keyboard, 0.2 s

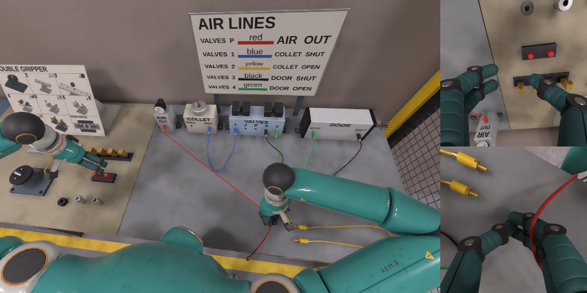R 109 685 154, 6 99 -15, -93 0 -36, 0, tips 0 -4 144, 12 2 146, -12 2 146. L -458 568 302, 2 99 10, -96 -1 29, 40, tips 0 29 145, 12 -28 147, -12 -28 146. Base. Camera 732, -7 85 53, 100 8 0

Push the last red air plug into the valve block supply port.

L> x1
